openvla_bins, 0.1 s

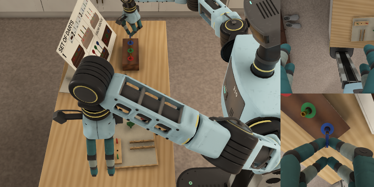R -37 -305 1640, 7 58 81, -74 -51 43, 1, tips 18 -9 131, 19 9 131, -19 6 130, -19 -6 130. L -83 116 769, 1 63 77, -3 -77 63, 112, tips 19 66 131, 19 -66 131, -19 -66 131, -19 66 131. Base. Camera 1194, -1 -63 -78

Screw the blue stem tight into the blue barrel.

129 130 127 128 152 157 0 128 128 128 128 128 128 128 128 128 128 128 128 128 128 128 128 128 128 255 128 128 128 128 128 128 128 128 128 128 128 128 128 128 128
